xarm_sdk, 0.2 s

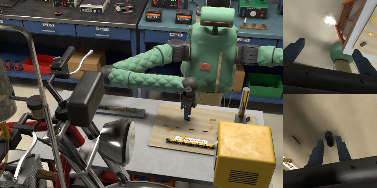R 610 -144 42, 0 0 -100, -93 38 0, 28. L 647 427 278, 0 0 -100, 0 -100 0, 110. Base. Camera 2142 -201 1342, -79 -11 -60, -12 99 -1
right.set_servo_cartesian([610.3, -144.4, 42.2, -180.0, 0.1, -112.2])
right.set_gripper_position(220)
left.set_servo_cartesian([646.8, 427.2, 278.5, 179.9, 0.1, 0.0])
left.set_gripper_position(850)
base.move(0.0, 0.0, 0.0)

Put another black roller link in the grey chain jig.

right.set_servo_cartesian([611.3, -143.5, 33.8, -179.9, 0.0, -112.6])
left.set_servo_cartesian([646.8, 427.0, 278.6, 179.9, 0.1, 0.0])
